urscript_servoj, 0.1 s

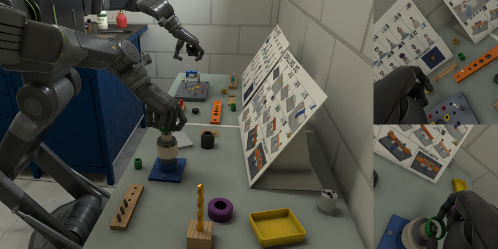R joints 103 59 -122 125 42 -67 94, 434 -255 930, 0 -1 -100, 98 -21 0, 20, tips 17 23 106, 17 70 108, 6 45 64, -10 41 57, -22 41 52. L joints 77 71 -83 126 51 -68 62, 432 273 971, 0 -1 -100, -100 0 0, 33, tips 15 -14 108, 16 -80 109, 6 -44 74, -10 -41 66, -22 -40 60. Torso joints 329. Base. Camera 589 -980 1334, -12 88 -46, 99 13 -1
servoj([1.7942, 1.0265, -2.1226, 2.1883, 0.7383, -1.1713, 1.6332]) # right
rq_move(203) # right
set_thumb([0.017, 0.023, 0.106]) # right
set_index([0.017, 0.070, 0.108]) # right
set_middle([0.006, 0.045, 0.064]) # right
set_ring([-0.010, 0.041, 0.057]) # right
set_little([-0.022, 0.041, 0.052]) # right
servoj([1.3402, 1.2350, -1.4423, 2.2031, 0.8829, -1.1849, 1.0882]) # left
rq_move(169) # left
set_thumb([0.015, -0.014, 0.108]) # left
set_index([0.016, -0.080, 0.109]) # left
set_middle([0.006, -0.044, 0.074]) # left
set_ring([-0.010, -0.041, 0.066]) # left
set_little([-0.022, -0.040, 0.060]) # left
set_torso([0.329])
set_base([0.000, 0.000, 0.0000])

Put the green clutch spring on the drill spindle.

servoj([1.7840, 1.0274, -2.1229, 2.1819, 0.7323, -1.1585, 1.6365]) # right
rq_move(243) # right
set_thumb([0.017, 0.025, 0.105]) # right
set_index([0.018, 0.065, 0.106]) # right
set_middle([0.006, 0.045, 0.065]) # right
set_ring([-0.010, 0.041, 0.058]) # right
set_little([-0.021, 0.040, 0.052]) # right
rq_move(168) # left
set_middle([0.006, -0.044, 0.075]) # left
set_ring([-0.010, -0.041, 0.065]) # left
set_little([-0.021, -0.040, 0.060]) # left
